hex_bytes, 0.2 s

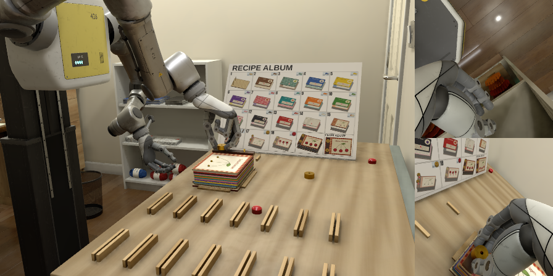R 29 276 996, 0 100 1, 99 1 -15, 16, tips 16 34 134, 26 66 135, 7 66 135, -11 46 60. L -150 446 1364, 87 34 -34, 32 -94 -12, 14, tips 16 -36 134, 25 -66 136, 6 -66 135, -11 -67 131. Base. Camera 1198, -1 25 97, 100 4 0

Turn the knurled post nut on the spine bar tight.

8038057FB7F0802C48FEB800800800800800800800800800800800800800800800800800800DD2800800800800800800800800800800800800800800800
